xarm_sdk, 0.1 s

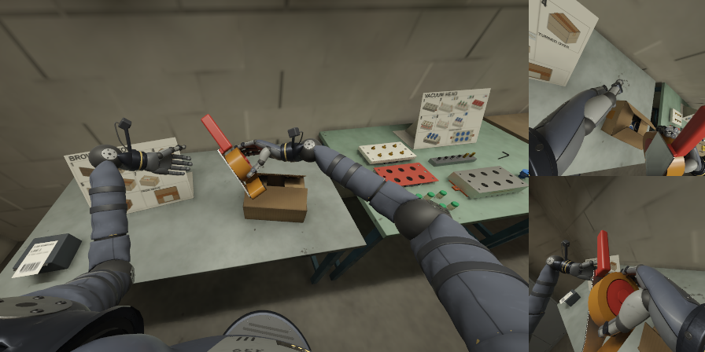R 552 154 1106, -52 74 -43, 77 62 12, 96, tips 15 -10 123, 21 109 122, 4 107 125, -13 105 122, -28 102 103. L 550 340 1085, 22 -95 -22, -68 -31 67, 0, tips 64 -95 80, 24 -81 105, 5 -84 111, -14 -78 106, -31 -69 91. Base. Head 9 47. Camera 130 13 1512, 67 11 -73, 16 -99 0
right.set_servo_cartesian([551.9, 154.0, 1105.6, 164.1, -63.6, 143.1])
right.set_gripper_position(850)
right.move_thumb(15.4, -10.3, 123.0)
right.move_index(21.2, 109.0, 122.2)
right.move_middle(3.7, 107.3, 125.1)
right.move_ring(-12.5, 104.6, 121.7)
right.move_little(-28.0, 101.8, 103.3)
left.set_servo_cartesian([549.8, 339.7, 1085.5, 108.6, -45.3, -0.6])
left.set_gripper_position(0)
left.move_thumb(64.0, -95.3, 79.6)
left.move_index(23.5, -80.6, 104.6)
left.move_middle(4.6, -84.2, 110.9)
left.move_ring(-13.6, -78.2, 105.8)
left.move_little(-31.3, -68.8, 91.3)
base.move(0.0, 0.0, 0.0)
head.move(9.1, 47.0)

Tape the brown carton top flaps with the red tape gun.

right.set_servo_cartesian([548.2, 139.9, 1109.2, 168.6, -54.7, 142.3])
right.set_gripper_position(782)
right.move_thumb(11.8, 16.7, 125.0)
right.move_index(18.6, 78.5, 128.0)
right.move_middle(6.5, 90.3, 126.1)
right.move_ring(-10.5, 92.2, 124.2)
right.move_little(-27.9, 101.8, 103.5)
left.set_servo_cartesian([560.0, 323.8, 1084.4, 120.4, -48.1, -13.3])
left.move_thumb(64.0, -95.2, 79.7)
left.move_index(23.5, -80.4, 104.5)
left.move_ring(-13.6, -78.1, 105.8)
left.move_little(-31.3, -68.7, 91.2)
